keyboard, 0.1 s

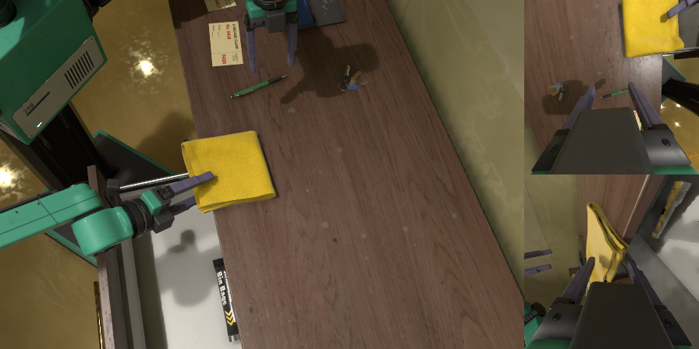R -112 904 401, 71 43 56, -34 90 -26, 62. L 26 763 605, 4 98 -20, -97 0 -23, 62. Camera 1163, 1 90 43, 100 -1 0

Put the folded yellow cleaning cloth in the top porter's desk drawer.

R> x40
